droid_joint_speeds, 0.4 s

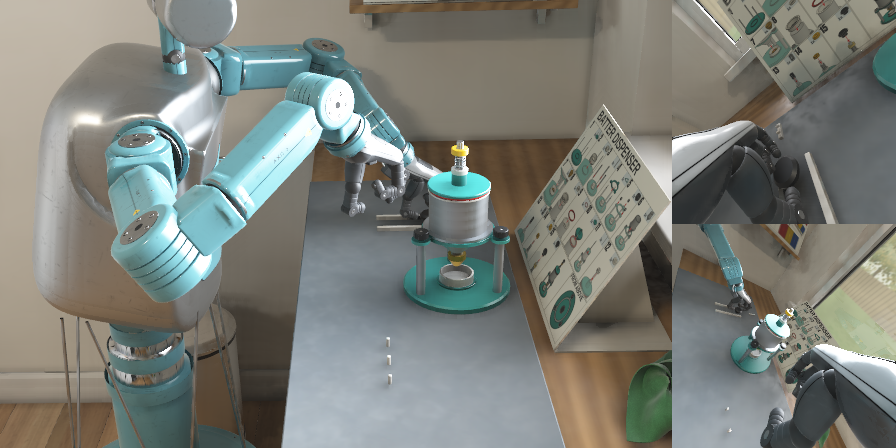R joints 105 77 -60 120 103 -80 6, 448 -290 271, 0 0 -100, 77 64 0, 25, tips 17 19 106, 17 74 108, 6 43 74. L joints 93 44 -98 112 40 -78 93, 557 195 18, 0 0 -100, -97 -26 0, 30, tips 16 -16 107, 16 -78 107, 6 -44 74. Torso joints 200. Base. Camera 448 -1522 865, -4 89 -45, 100 3 -3

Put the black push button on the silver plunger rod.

[0.00, 0.00, 0.00, 0.00, 0.00, 0.00, 0.00, 0.74, 0.000, 0.000, 0.000, 0.000, 0.000, 0.000, 0.000, 0.000, 0.000, 0.00, 0.00, 0.00, 0.00, -0.01, 0.00, 0.00, 0.81, 0.003, -0.025, -0.002, 0.002, 0.026, 0.000, 0.000, 0.000, 0.000, 0.000, 0.000, 0.000, 0.000]
